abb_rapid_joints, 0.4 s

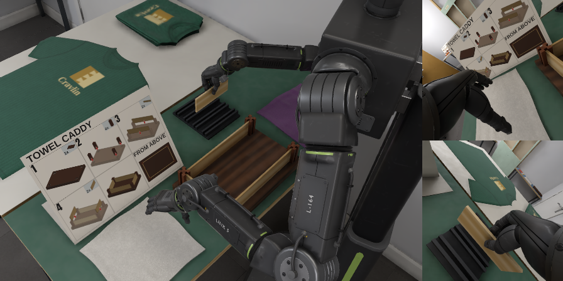R joints 13 22 -28 93 7 -64 35, 516 -187 140, -5 1 -100, 100 -7 -5, 3, tips 13 31 105, 18 47 105, 4 45 106, -11 42 102, -23 42 92. L joints -23 42 -6 116 18 -50 28, 379 309 151, 0 0 -100, -100 0 0, 81, tips 13 11 103, 17 -88 105, 4 -90 105, -11 -90 102, -23 -88 86. Torso joints 945. Base. Camera 7 800 1106, 31 -60 -74, -89 -46 0
T_ROB_R: MoveAbsJ [12.7,22.5,-27.8,92.7,7.2,-64.4,34.6], vmax, fine, tool0;
T_ROB_R: g_MoveTo 2.5;
T_ROB_R: Set_thumb [13.1,30.6,104.5];
T_ROB_R: Set_index [18.1,46.8,105.3];
T_ROB_R: Set_middle [3.8,44.6,105.6];
T_ROB_R: Set_ring [-10.7,41.7,102.4];
T_ROB_R: Set_little [-22.8,41.7,92.1];
T_ROB_L: MoveAbsJ [-23.0,41.8,-6.1,116.5,18.0,-50.3,28.5], vmax, fine, tool0;
T_ROB_L: g_MoveTo 80.6;
T_ROB_L: Set_thumb [12.6,10.5,103.0];
T_ROB_L: Set_index [17.5,-87.9,104.6];
T_ROB_L: Set_middle [3.5,-89.5,105.2];
T_ROB_L: Set_ring [-10.6,-90.0,102.2];
T_ROB_L: Set_little [-23.4,-87.6,85.6];
Set_torso [944.8];
Set_base [0.0,0.0,0.0];

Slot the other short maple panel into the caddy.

T_ROB_R: MoveAbsJ [9.5,32.2,-29.9,103.6,22.0,-62.1,20.1], vmax, fine, tool0;
T_ROB_R: g_MoveTo 0.2;
T_ROB_R: Set_thumb [12.8,36.8,102.7];
T_ROB_R: Set_index [17.8,43.8,104.3];
T_ROB_R: Set_middle [3.9,42.4,104.6];
T_ROB_R: Set_ring [-10.5,40.7,101.9];
T_ROB_R: Set_little [-22.7,41.7,92.1];
T_ROB_L: Set_thumb [12.6,9.9,103.7];
T_ROB_L: Set_index [17.5,-89.3,103.9];
T_ROB_L: Set_middle [3.6,-89.7,105.2];
T_ROB_L: Set_ring [-10.7,-89.8,102.0];
T_ROB_L: Set_little [-23.3,-87.7,85.5];
Set_base [-0.2,0.1,0.0];
